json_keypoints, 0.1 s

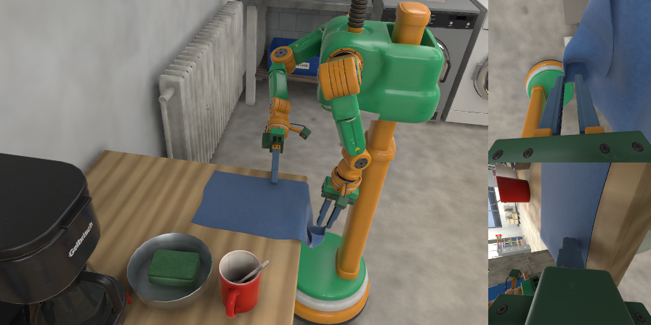R 215 309 866, -8 87 -49, 4 -49 -87, 0. L 68 364 791, 17 -1 -98, 98 0 17, 15. Camera 145 1094 1516, 15 -78 -60, -98 -20 1
{"right": {"points": [224.1, 204.6, 925.6, 214.3, 313.5, 875.1, 215.1, 303.7, 857.7]}, "left": {"points": [47.1, 365.1, 909.0, 85.3, 364.1, 793.9, 50.5, 363.9, 787.8]}}

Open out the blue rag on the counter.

{"right": {"points": [224.5, 205.1, 922.5, 214.8, 313.5, 871.1, 215.7, 303.5, 853.8]}, "left": {"points": [43.4, 366.2, 928.4, 99.1, 365.8, 815.7, 24.7, 365.5, 804.1]}}
